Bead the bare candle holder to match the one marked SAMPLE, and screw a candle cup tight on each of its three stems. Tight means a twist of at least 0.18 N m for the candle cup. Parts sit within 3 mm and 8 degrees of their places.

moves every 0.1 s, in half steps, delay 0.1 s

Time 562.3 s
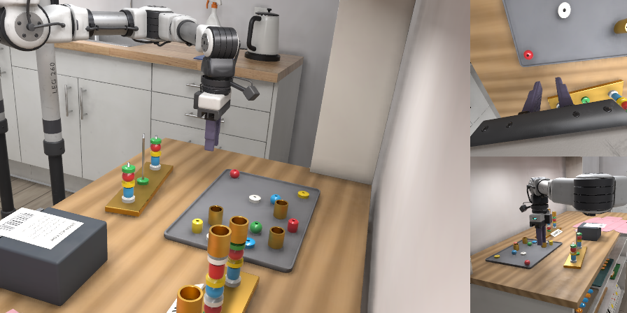C522 R498594478499600499477499403028e449535554

R552536524502506499500
R536524516
R522514511501504497500
R512508505
hold
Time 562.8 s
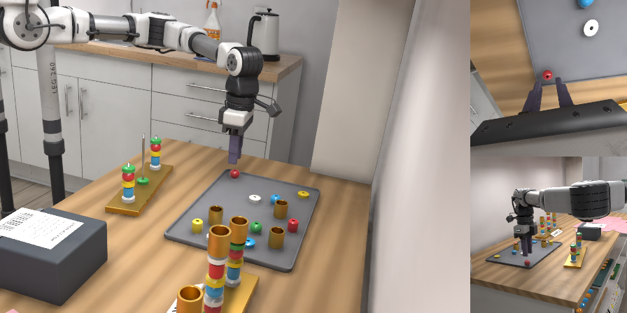C522 R509602483500600500473500404028e450538553

hold
hold
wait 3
R500512500
R502526499
R502536499
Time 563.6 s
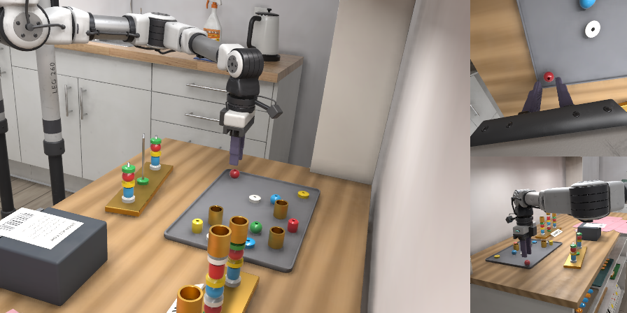C522 R509604483500600500473500404028e450539552

R501538502
R500530500
R500520500
R500510500
hold
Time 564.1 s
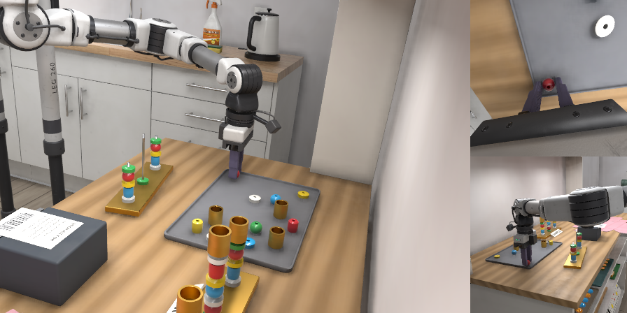C522 R509612483500600500473500404028e450542552

hold
R500500500498500501491
hold
hold
hold
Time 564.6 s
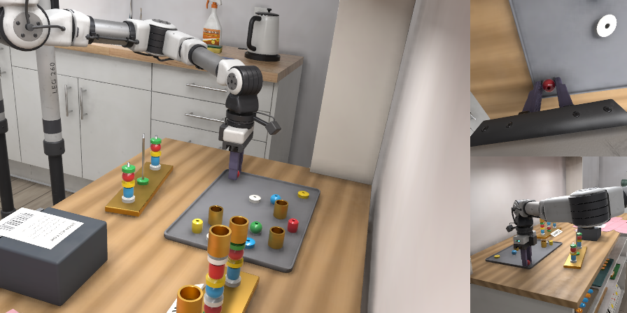C522 R509612483500600500473500404023e450543552

hold
hold
R500486500e500500500
R499468498
R491446496500498500500
R479432491
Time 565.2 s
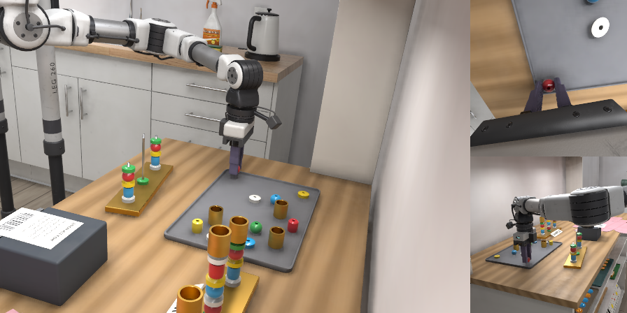C522 R508605483500600500474500404023e450540553

R457430480500496500500
R438436470
R424446466500496500500
R418452463501496502500
R418452463501494502500
